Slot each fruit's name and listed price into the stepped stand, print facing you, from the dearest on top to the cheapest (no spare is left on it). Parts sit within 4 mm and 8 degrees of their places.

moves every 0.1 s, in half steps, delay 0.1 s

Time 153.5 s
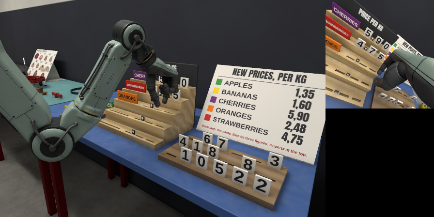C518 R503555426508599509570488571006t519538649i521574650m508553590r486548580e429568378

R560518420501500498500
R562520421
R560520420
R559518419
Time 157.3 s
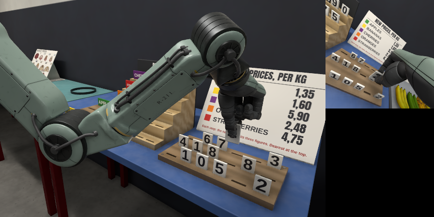C518 R542551376510599511569485571000t519547649i522567651m508552581r486549573e452554355

R445468583501502503500
R443472587
R442478589
R441484586
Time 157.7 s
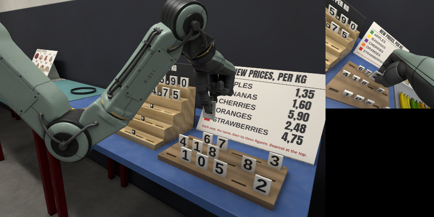C518 R530544395510599511570485570000t519547649i522567651m508552581r486549573e449557365

R440488588499500502500
R439492589
R436492590501500503500
R434494586
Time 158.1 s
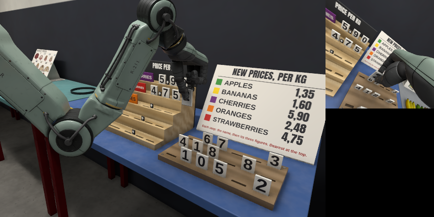C518 R516542414510599510570486570000t519547649i522567651m508552581r486549573e444560376

R433498583499500502500
R436502583
R440508583499500502500
R445512583
